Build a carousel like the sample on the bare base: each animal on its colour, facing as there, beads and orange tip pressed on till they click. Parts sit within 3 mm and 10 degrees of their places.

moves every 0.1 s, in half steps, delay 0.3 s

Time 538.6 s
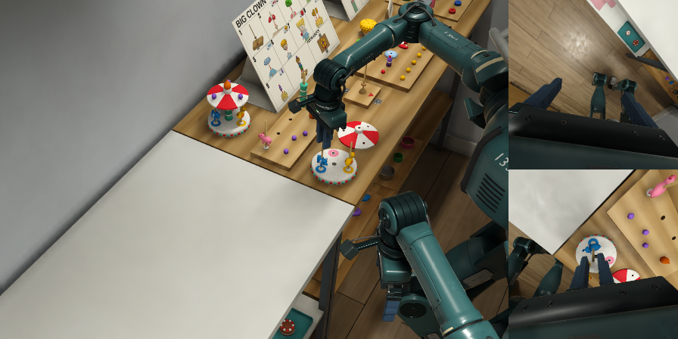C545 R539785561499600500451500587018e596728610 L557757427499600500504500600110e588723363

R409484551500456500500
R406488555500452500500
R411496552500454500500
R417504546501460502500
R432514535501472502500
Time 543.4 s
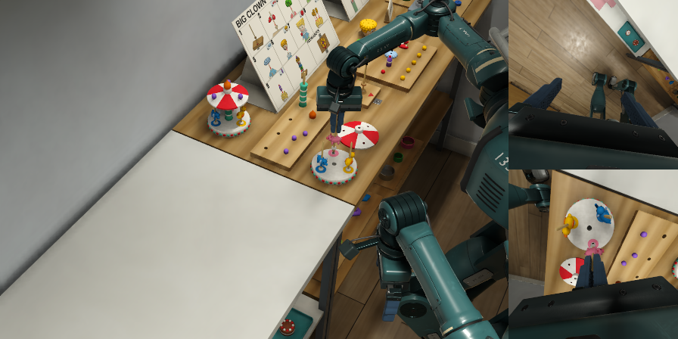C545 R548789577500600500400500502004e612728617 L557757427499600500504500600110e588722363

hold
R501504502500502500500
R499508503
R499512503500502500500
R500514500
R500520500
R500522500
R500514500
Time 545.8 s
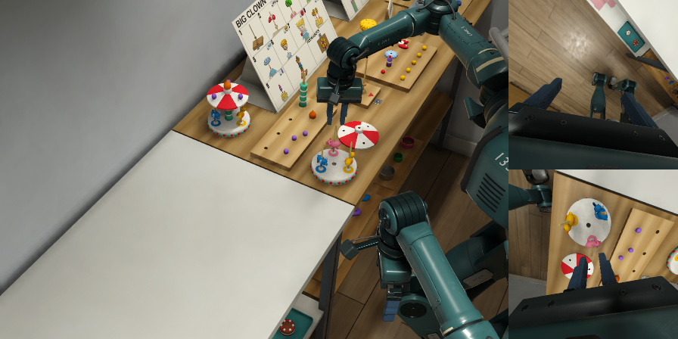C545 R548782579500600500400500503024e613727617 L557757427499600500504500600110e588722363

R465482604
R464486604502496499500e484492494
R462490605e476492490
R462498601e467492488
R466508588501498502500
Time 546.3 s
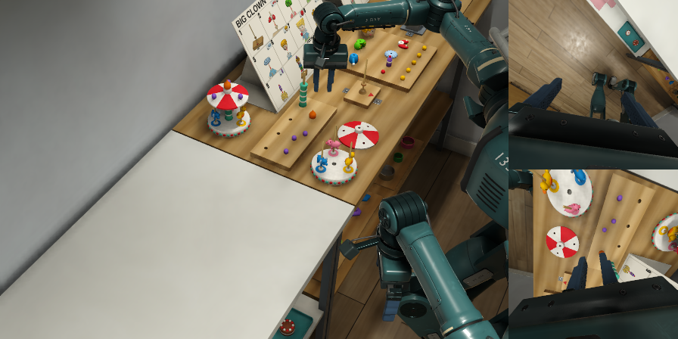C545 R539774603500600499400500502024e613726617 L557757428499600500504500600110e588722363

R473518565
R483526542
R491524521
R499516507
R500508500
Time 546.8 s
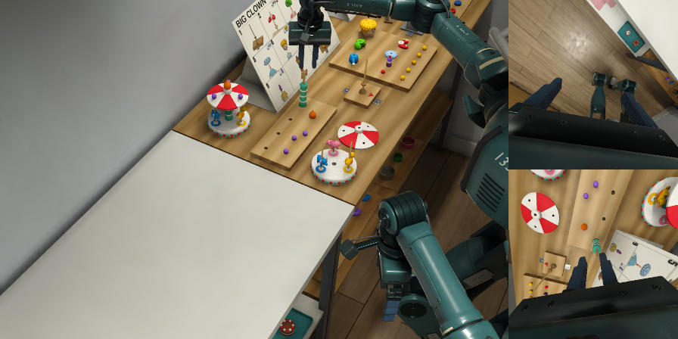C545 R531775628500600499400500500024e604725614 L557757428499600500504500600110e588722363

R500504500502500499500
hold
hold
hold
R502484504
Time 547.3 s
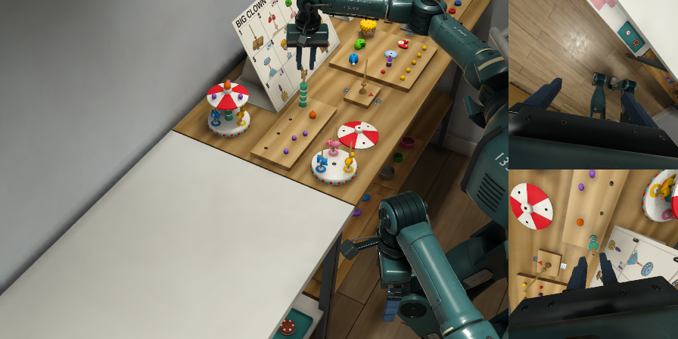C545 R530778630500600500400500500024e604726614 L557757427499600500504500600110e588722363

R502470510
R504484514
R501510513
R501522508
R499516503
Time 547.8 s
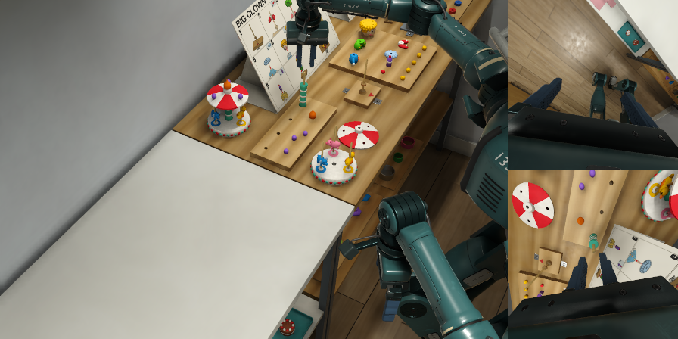C545 R531775631500600500400500500024e604725614 L557757427499600500504500600110e588722363

R500508500
hold
hold
hold
R502514504
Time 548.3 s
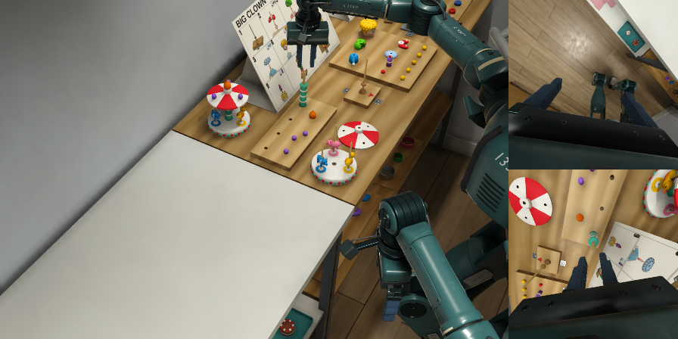C545 R531778632500600500400500500024e604726614 L557757427499600500504500600110e588722363

R502530506
R500546506
R499550503
R497542499
R499528498
R500514500
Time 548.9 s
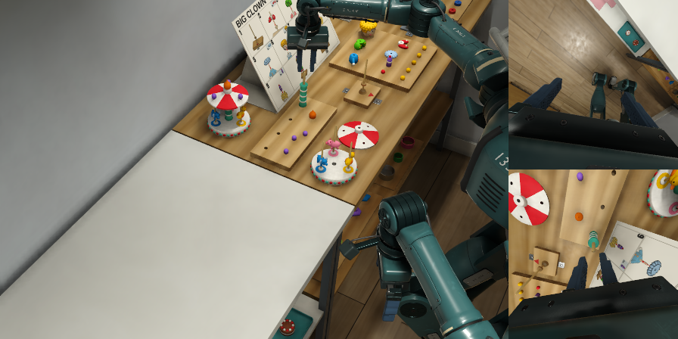C545 R531785633500600500400500500024e603728614 L557757428499600500504500600110e588722363

hold
hold
R500498500500500500476
hold
R500500500
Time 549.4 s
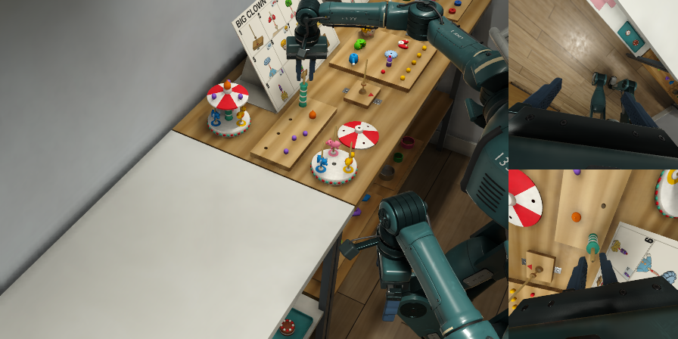C545 R531790633500600500400500500024e603729614 L557757427499600500504500600110e588722363

hold
hold
hold
hold
hold
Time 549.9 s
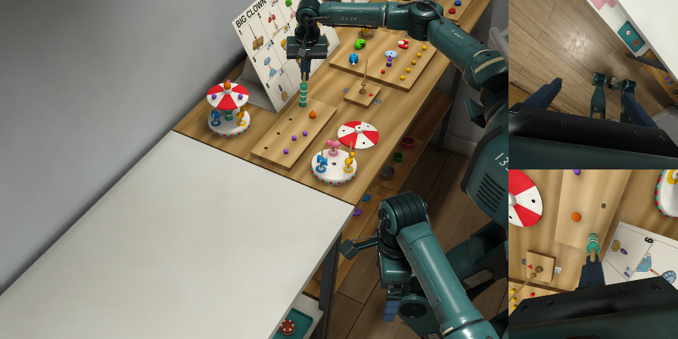C545 R531790633500600500400500500000e603729614 L557757427499600500504500600110e588722363

R500500500500500500524
hold
hold
hold
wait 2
R498500494
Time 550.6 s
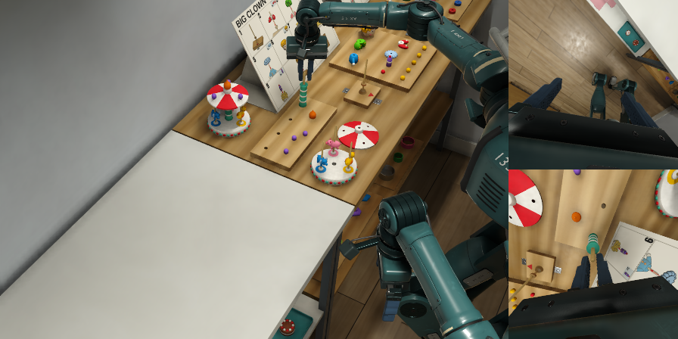C545 R531790633500600500400500500018e603729614 L557757427499600500504500600110e588722363

R497498482
R494498476
R496498480
R496500486
hold
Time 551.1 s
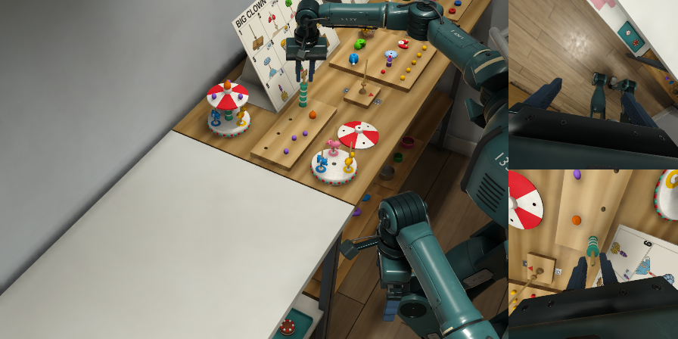C545 R530790631500600500400500499024e603729614 L557757428499600500504500600110e588722363

hold
R500500500500500500476
hold
hold
hold
hold
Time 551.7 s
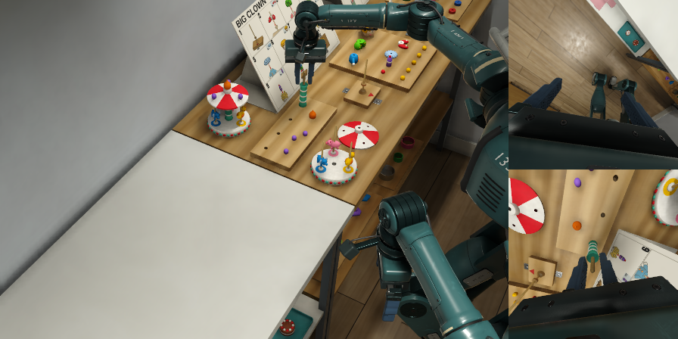C545 R530790629500600500400500500018e603729614 L557757427499600500504500600110e588722363

hold
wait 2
R500484500
R502468495
R508450473
R517440447
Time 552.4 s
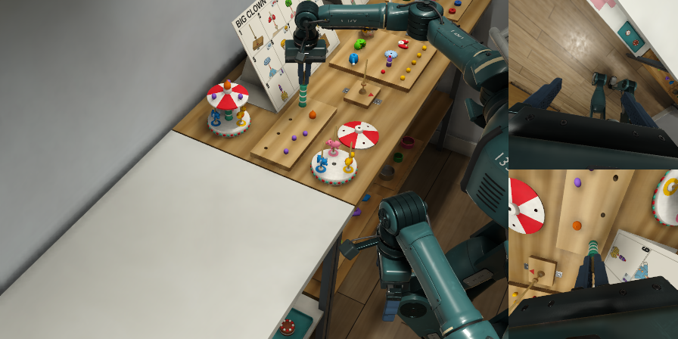C545 R530790629500600500400500500006e603729614 L557757427499600500504500600110e588722363

R525428426
R533424412
R533426404
R533432397
R529432394e499480498
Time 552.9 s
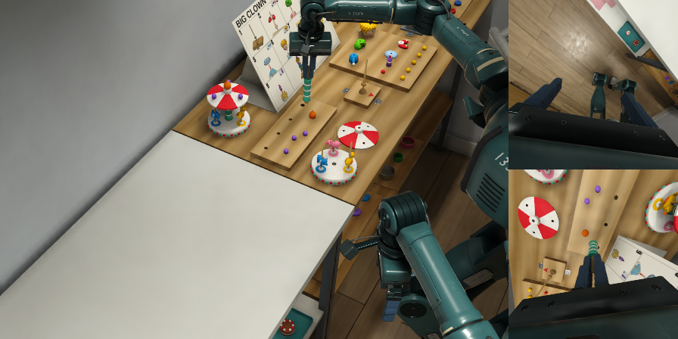C545 R533776619500600500400500500006e608726616 L557757427499600500504500600110e588722363

R529434394e490480496
R532446391e484482494
R533466388e479486491
R533506393e479494491
R532548400
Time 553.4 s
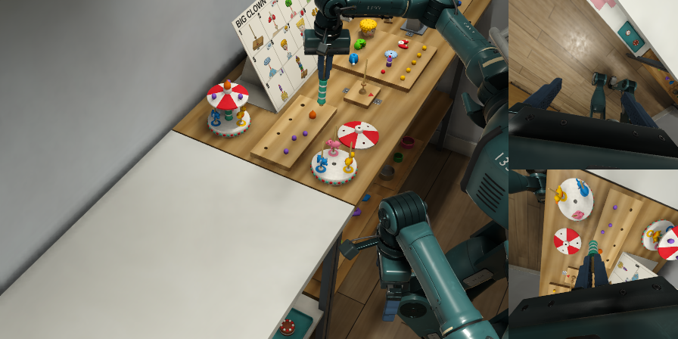C545 R541758593499600501400499500006e610722616 L557757427499600500504500600110e588722363

R522586428
R510604457
R501596482
R498578496
R499558503
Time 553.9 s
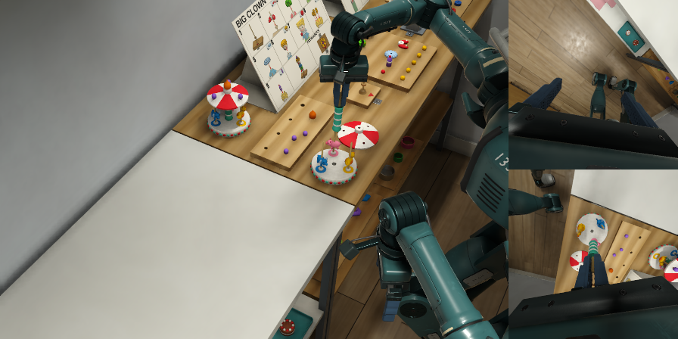C545 R548763568500600501400500499006e605722614 L557757427499600500504500600110e588723363

R501544502
R501526502
hold
R500502500
hold
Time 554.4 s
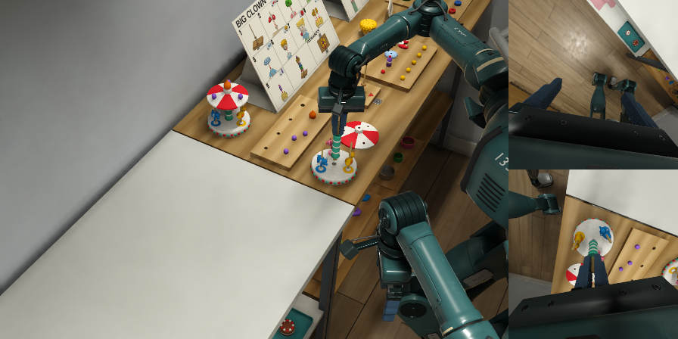C545 R548783566500600500400500500006e605727615 L557757428499600500504500600110e588723363

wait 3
R498504501
R497508499
R497512499
R499514498
R499520498
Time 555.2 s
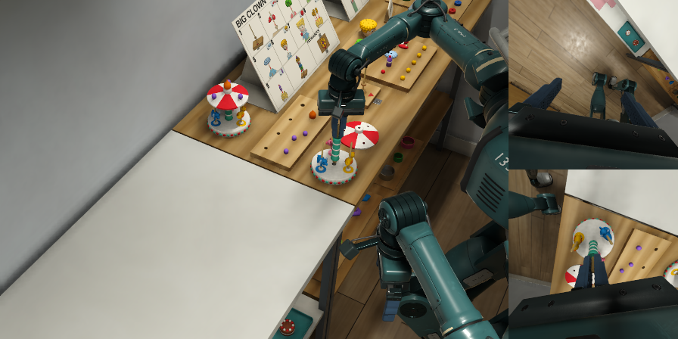C545 R548784566500600500400500500006e605727615 L557757427499600500504500600110e588723363

R502524499
R502518499
hold
hold
hold
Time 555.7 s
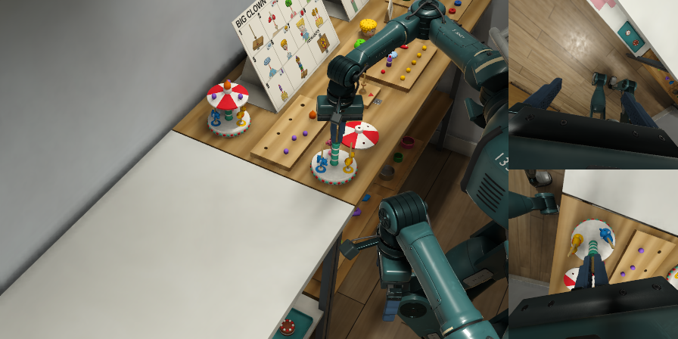C545 R548789566500600500400500499006e605729614 L557757427499600500504500600110e588723363

R500504500498500501514
R500504500498500501513
hold
hold
R500492500
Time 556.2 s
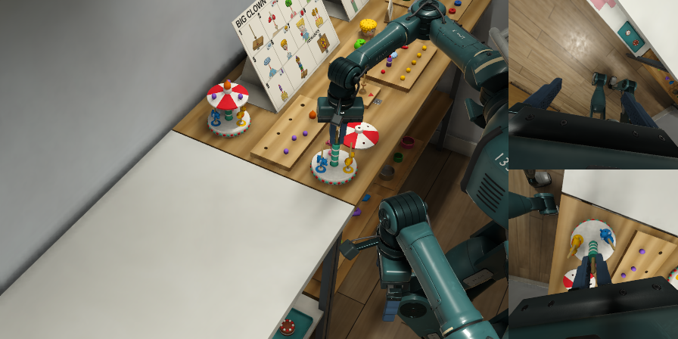C545 R548789566499600499400499499019e605729615 L557757428499600500504500600110e588723363

R497478499
R497460499
R499448498e497480499 Le500502500
R507444512500498500523
R520450533502496499500
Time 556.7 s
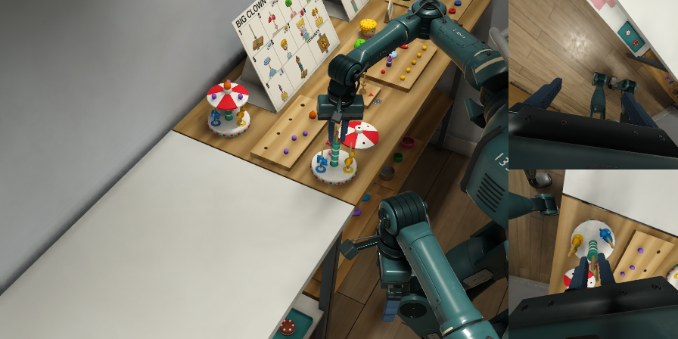C545 R548785565499600499400499500019e605728615 L557757427499600500504500600110e588723363

R536478559499492498500
R549516579500486500500
R557548595500484500500
R561564598500482500500
R556572591502482499500
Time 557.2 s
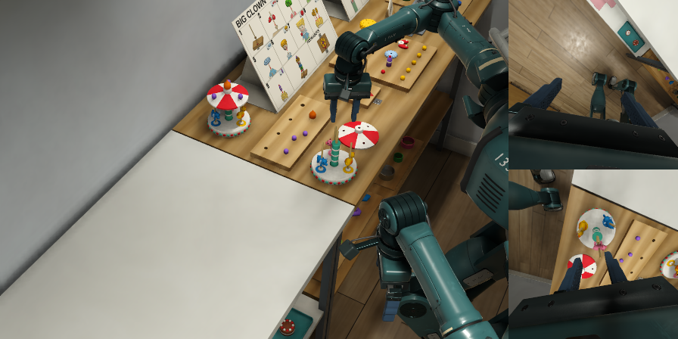C545 R553776574500600499400500495042e612725617 L557757427499600501504500600110e587723363

R544578575502484499500
R528572551500490500500
R514562529500494500500
R505546513
R502530504
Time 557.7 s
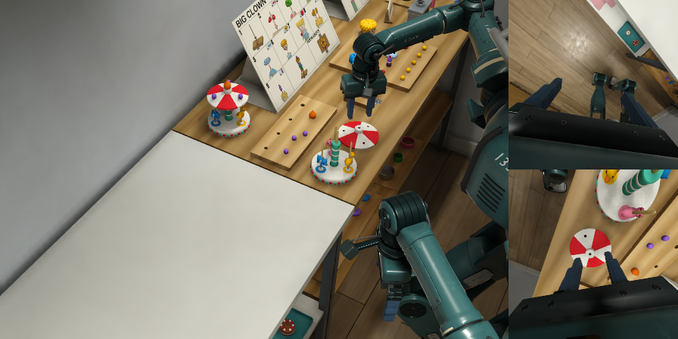C545 R567794596500600500402500480042e636727620 L557757427499600501504500600110e588723363

R501516502
hold
hold
hold
R500514500
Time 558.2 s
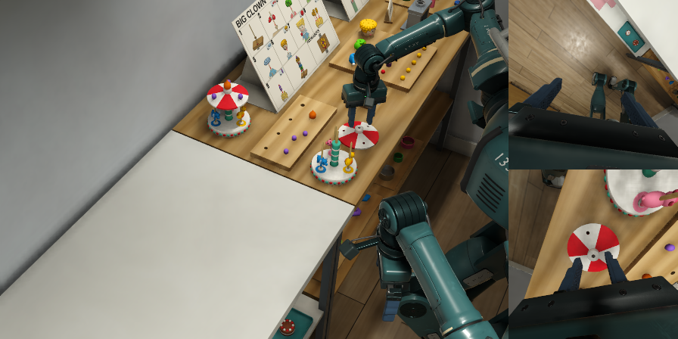C545 R568803599500600500402500479042e637727620 L557757427499600500504500600110e587723363

R498528501
R499530503
R501522502
hold
R500504500
hold
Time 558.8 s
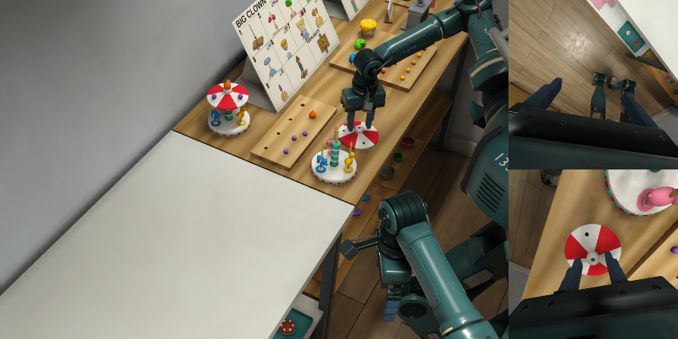C545 R568808599500600500402500479042e636728620 L557757428499600500504500600110e587723363

R500500500500500500460
R500500500500500500460
R500500500500500500460
R500500500500500500468
hold
hold
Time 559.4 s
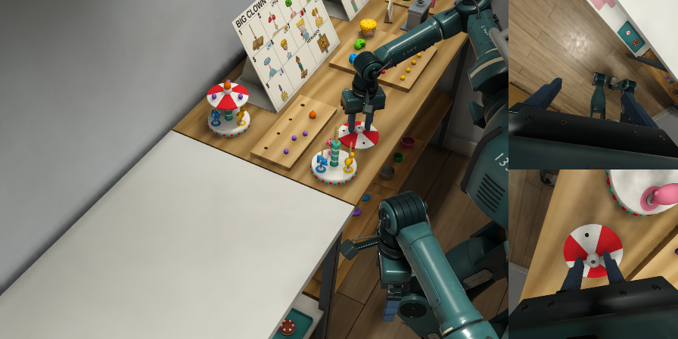C545 R568809599500600500402500479033e636728620 L557757427499600500504500600110e587723363

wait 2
R500488500
R500474500500502500500
R497444499500510500500
R493416494500522500500
R487396484500550500500
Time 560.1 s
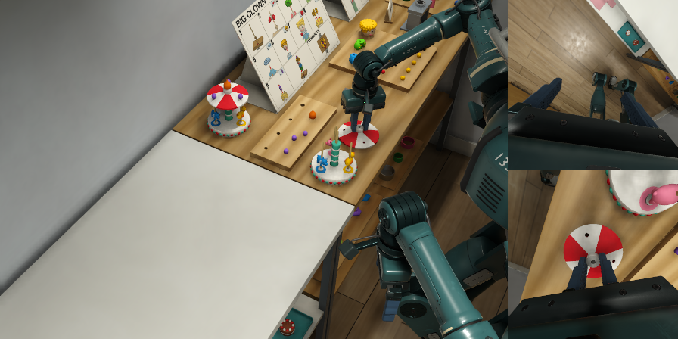C545 R568807599500600500402500479023e636728620 L557757428499600500504500600110e587723363

R482390473500576500500
R472394453499590498500
R464406435499594498500
R454428415500596500500e413490493 Le501500502
R447450405500592500500e400486484
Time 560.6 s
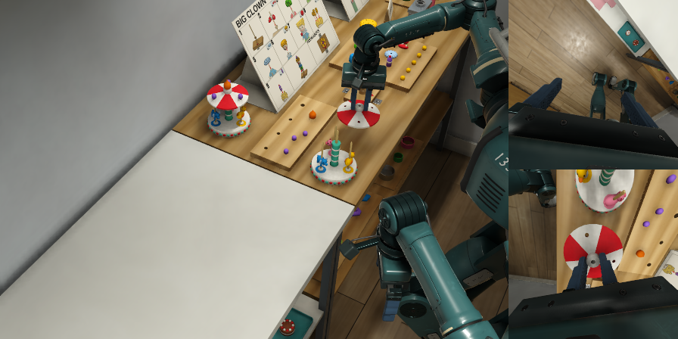C545 R564781594500600500404500529023e634727620 L557757428499600500504500600110e587723363

R442468403500580500500e392484476
R446484414500562500500e404490473
R461502438500538500500e434492478
R479520465498516501500
R493520488
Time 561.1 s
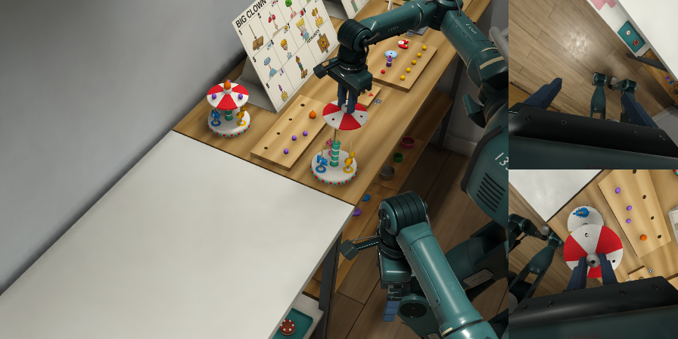C545 R550769571500600500449500586023e609724616 L556757427499600500504500600110e587723363

R499512498
hold
hold
hold
hold
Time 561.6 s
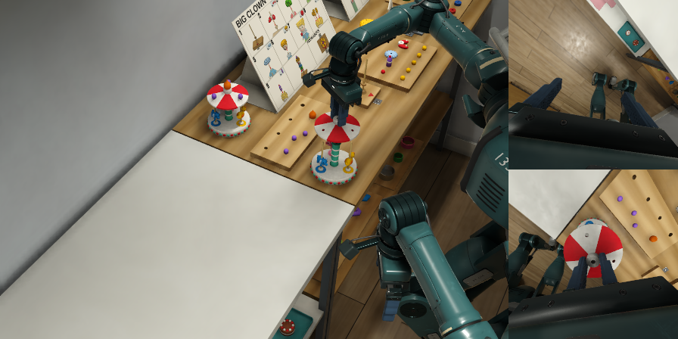C545 R548772566500600500455500590023e605724614 L557757428499600500504500600110e587723363

hold
R504504498
R506510498
R504522498
R500528500
R500524500
R500512500
hold
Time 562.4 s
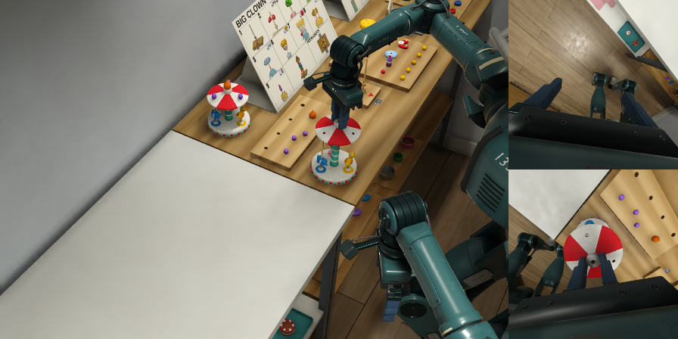C545 R548775566500600500455500589023e605725615 L557757427499600500504500600110e587723363

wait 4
R499502498
R499506498
R500516500
R501524502
R499528503
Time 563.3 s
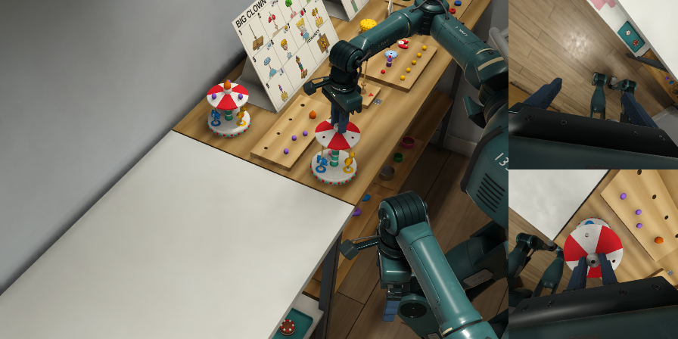C545 R548778566500600500455500589023e605726615 L557757427499600500504500600110e587723363

R498528501
R500518500
hold
hold
R500504500500500500515
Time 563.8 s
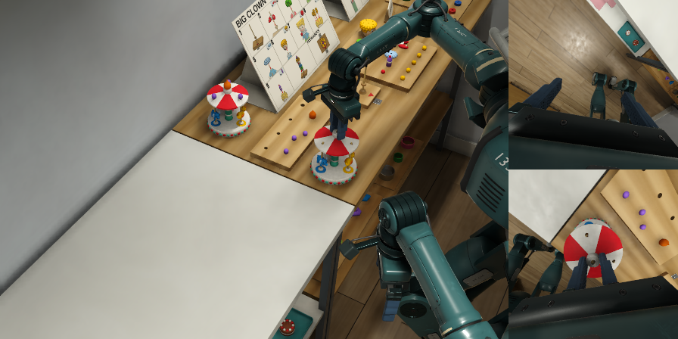C545 R548784566500600500455500589023e605727615 L557757428499600500504500600110e587723363

R500504500500500500513
hold
hold
R500496500
R500482500
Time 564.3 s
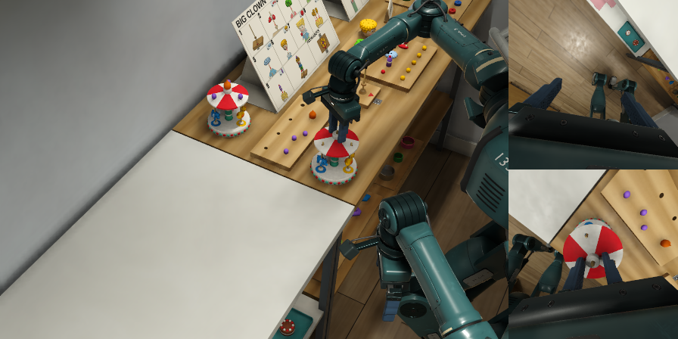C545 R548785566500600500455500589036e605728615 L557757428499600500504500600110e587723363

R496464500500502500490
R480446504500504500500
R461442510500510500500
R436480523500518500500
R414528534500526500500
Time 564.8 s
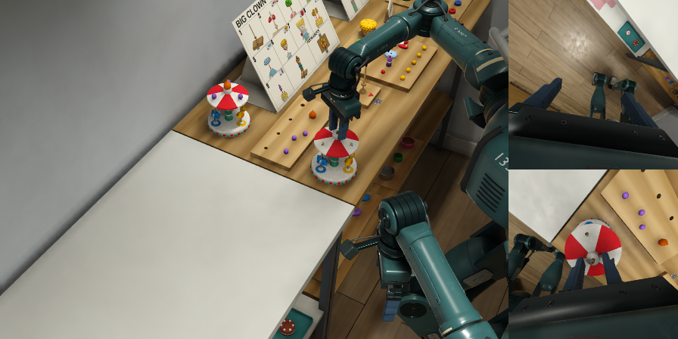C545 R548781566499600500456500590028e605727615 L557757428499600500504500600110e587723363

R403566539502530499500
R406578533502530499500e445520467
R421584529501528502500e449520467
R439584526501524502500
R464574517501514502500
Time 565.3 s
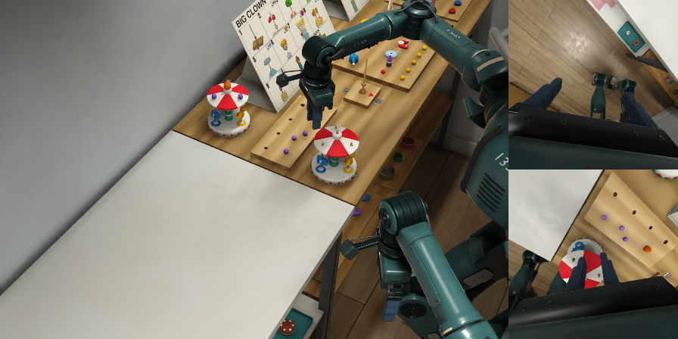C545 R530781572500600500472500596026e595727610 L557757428499600500504500600110e587723363

R482560510501506502500
R494542502
R498526501
hold
hold
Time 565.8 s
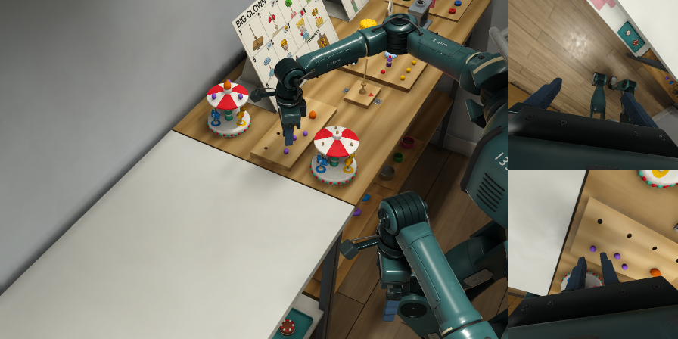C545 R517800578500600500489500599026e586733604 L556757428499600500504500600110e587723363

hold
R497516499
R495532498
R495536498
R497526497
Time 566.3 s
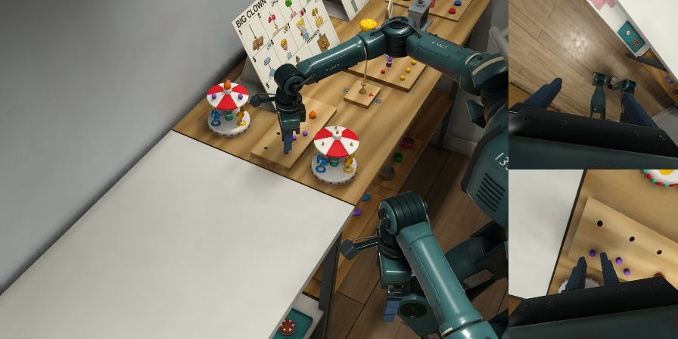C545 R516804578499600500489500599026e586735603 L557757427499600500504500600110e587723363

R499516498
hold
hold
R500498500500500500474
hold
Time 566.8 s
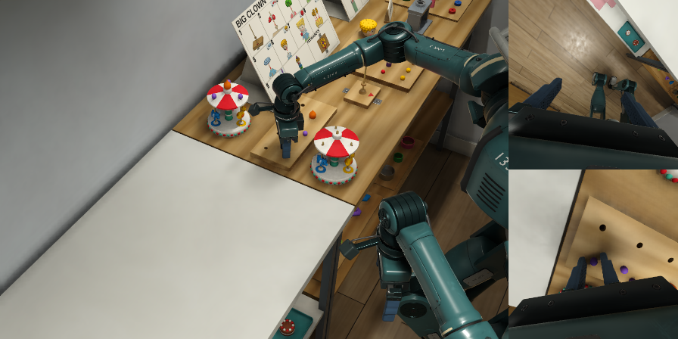C545 R516810577500600500489500599026e585737602 L557757427499600500504500600110e587723363

hold
hold
hold
hold
R500492500
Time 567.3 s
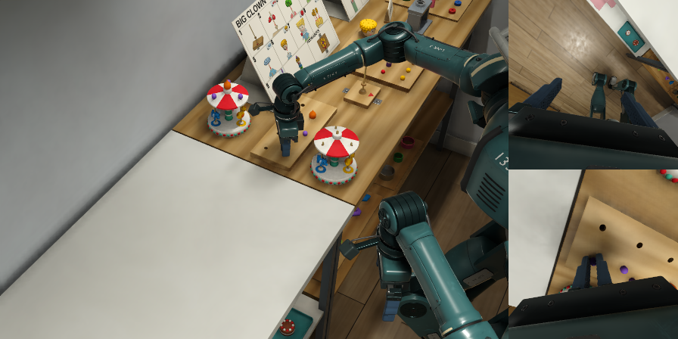C545 R516810577500600500489500599012e585737602 L557757427499600500504500600110e587723363

R502478499
R507452495500496500500
R519428488500488500500
R539410475500476500500
R558406463499468498500
R569410452499462498500
R570422449499462498500
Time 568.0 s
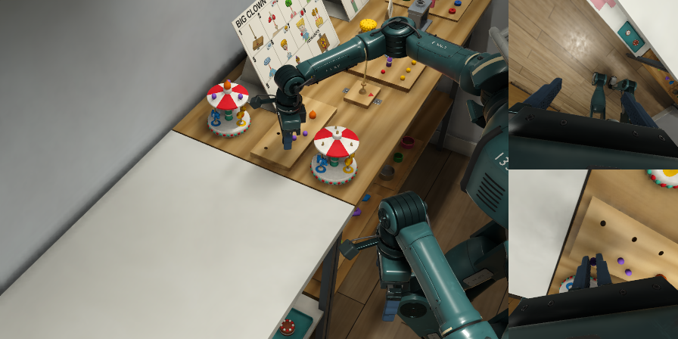C545 R518798576499600500483500599012e588732605 L556757427499600500504500600110e587723363

R566446451499470498500
R558472456499482498500
R536502472499492498500
R512522488e501500502
R502524499
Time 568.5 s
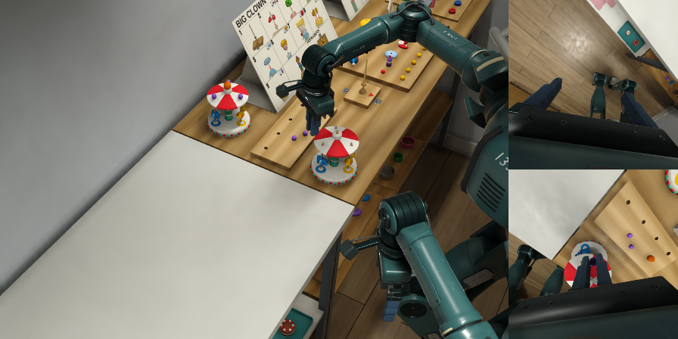C545 R534780565499600500456500590012e594727609 L557757427499600500504500600110e587723363

R500514500
hold
hold
hold
hold
